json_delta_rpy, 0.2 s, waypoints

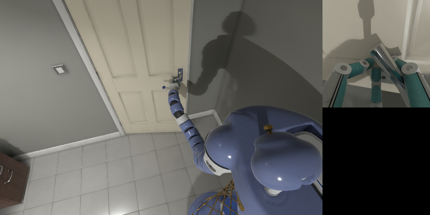R 93 -1071 957, -31 -92 -24, -59 -1 81, 13, tips 0 -13 147, 16 9 149, -11 6 146. Camera 398 69 2123, -8 -60 -79, -97 23 -7

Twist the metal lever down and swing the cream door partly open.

{"arm": {"position": {"x": 26.3, "y": 58.8, "z": 5.1}, "rotation": {"roll": -2.3, "pitch": -6.6, "yaw": -2.9}, "grip": 0.07, "thumb": {"thumb_x": 0.0, "thumb_y": 0.1, "thumb_z": 0.1}, "index": {"index_x": -4.0, "index_y": -2.0, "index_z": -2.0}, "middle": {"middle_x": -0.3, "middle_y": 0.1, "middle_z": 0.2}}}
